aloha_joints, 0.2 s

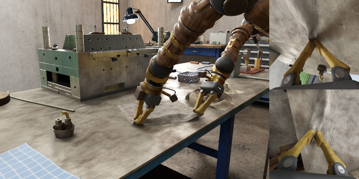R joints 113 -8 59 99 76 21 63, 378 209 29, 16 61 -78, 88 -44 -17, 2. L joints 146 53 7 109 91 33 -73, 486 424 28, 40 4 -92, -84 43 -35, 1. Torso joints 243. Camera -13 969 315, 67 -70 -24, -72 -69 0
[2.553, 0.924, 0.122, 1.907, 1.597, 0.574, -1.283, 0.01, 1.967, -0.134, 1.035, 1.729, 1.328, 0.374, 1.093, 0.02, 0.243]

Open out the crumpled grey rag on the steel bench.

[2.520, 0.915, 0.130, 1.898, 1.578, 0.554, -1.261, 0.00, 1.948, -0.128, 1.021, 1.715, 1.320, 0.363, 1.079, 0.00, 0.243]
